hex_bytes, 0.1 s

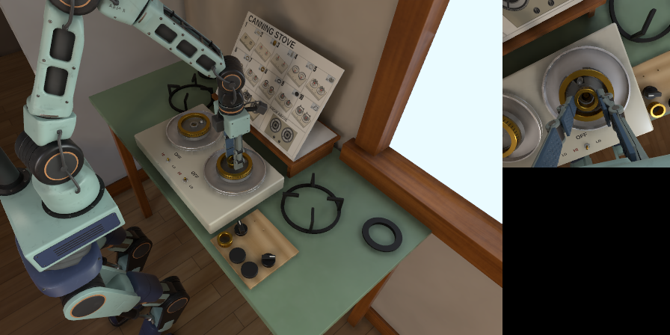R -44 771 721, 1 100 0, 48 -1 -88, 42. Base. Camera 895, 1 75 66, 100 -1 0

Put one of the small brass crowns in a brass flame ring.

804801837800800800C3E800800800
